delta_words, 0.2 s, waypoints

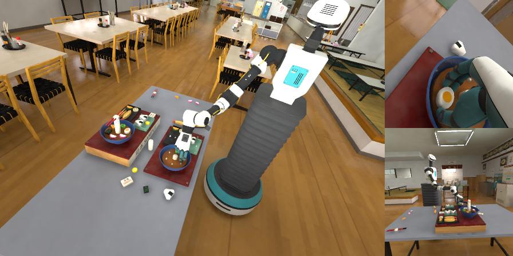R 85 760 659, 1 100 1, -22 1 -98, 36, tips 14 22 124, 24 72 125, 6 73 125, -10 43 56, -22 41 51. Base. Camera 1602, 11 64 76, 99 -17 0

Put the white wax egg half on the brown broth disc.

R up 10 tipleft 1 open 8t501496500i500504500m500504500r500499500l500500500 B500500500
